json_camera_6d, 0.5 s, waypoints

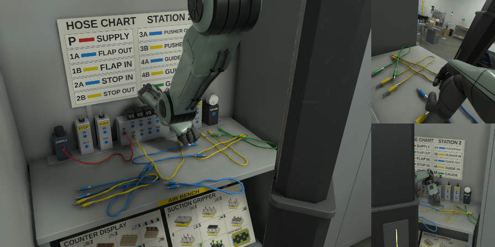R 12 70 1366, 26 70 66, 72 32 -62, 9, tips 22 37 129, 24 76 130, 8 53 89, -13 48 80. Base. Camera 733, 0 -89 -46
{"arm": {"position": [0.012, 0.070, 1.366], "rotation": [0.644, -0.637, 0.424, 0.721, 0.317, -0.617], "gripper": 0.009, "thumb": [0.022, 0.037, 0.129], "index": [0.024, 0.076, 0.130], "middle": [0.008, 0.053, 0.089], "ring": [-0.013, 0.048, 0.080]}, "base": [0.000, 0.000, 0.000]}

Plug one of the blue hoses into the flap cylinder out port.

{"arm": {"position": [0.030, 0.100, 1.402], "rotation": [0.600, -0.652, 0.464, 0.765, 0.297, -0.572], "gripper": 0.009, "thumb": [0.022, 0.036, 0.129], "index": [0.024, 0.076, 0.130], "middle": [0.007, 0.053, 0.089], "ring": [-0.013, 0.048, 0.080]}, "base": [0.000, 0.000, 0.000]}
